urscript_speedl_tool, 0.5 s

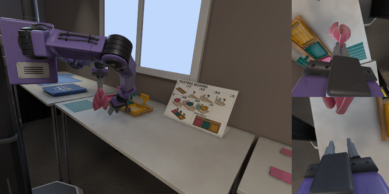R -169 384 914, -42 82 38, 66 0 75, 42. L -280 263 1032, 0 100 0, -98 0 -18, 8. Base. Camera 473, 2 29 96, 100 -8 0

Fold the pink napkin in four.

speedl(in_tool([0.005, 0.017, 0.010, -0.01, 0.24, 0.01]), a=5) # right
rq_move(134) # right
speedl(in_tool([-0.006, 0.001, -0.003, 0.00, 0.00, -0.55]), a=5) # left
rq_move(235) # left
set_base([0.000, 0.000, 0.000])
